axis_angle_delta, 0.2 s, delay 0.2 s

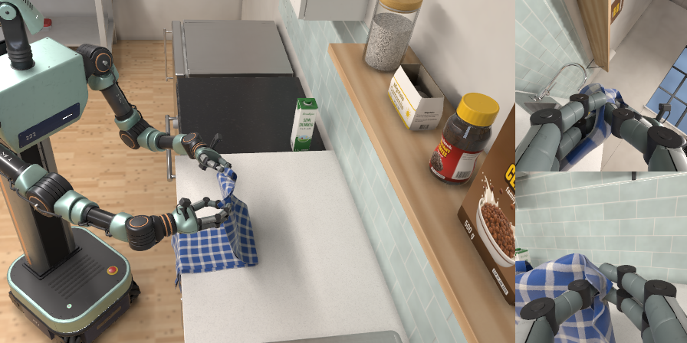R 786 65 1166, 45 89 -1, 89 -45 0, 0, tips 0 -7 146, 12 6 148, -12 5 147. L 670 199 1143, 85 -41 34, -53 -64 55, 0, tips 0 7 146, 12 -3 148, -12 -4 146. Camera 1348 -702 2194, -38 62 -68, 80 59 9

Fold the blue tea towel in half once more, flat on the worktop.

right position: -0.4 -0.5 -0.6; thumb: 0.0 1.8 -1.0; index: 0.0 -1.6 -0.7; middle: 0.0 -1.5 -0.7
left position: -0.4 -0.5 -0.6; thumb: 0.0 -1.8 -0.9; index: 0.0 1.6 -0.8; middle: 0.0 1.1 -0.6
